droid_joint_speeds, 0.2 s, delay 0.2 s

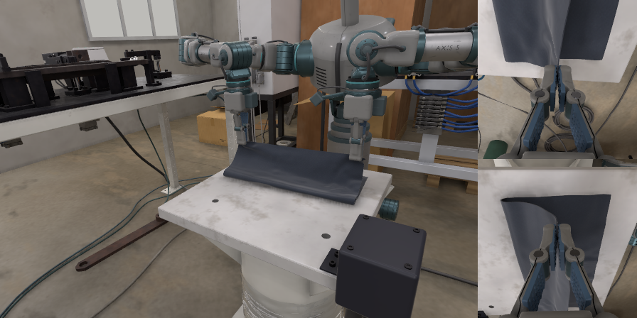R joints 122 41 -99 111 99 -86 -24, 507 -152 749, -2 1 -100, -100 -5 2, 2. L joints 115 42 -89 114 95 -92 -15, 493 148 750, -2 0 -100, -100 -5 2, 1. Torso joints 112. Base. Camera 1124 296 987, -74 -56 -36, -58 81 -7

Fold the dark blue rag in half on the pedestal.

[-0.01, 0.01, 0.00, 0.03, -0.01, 0.00, 0.02, 1.00, 0.00, 0.02, 0.00, 0.06, -0.03, 0.01, 0.03, 1.00, 0.000, 0.000, 0.000, 0.00]
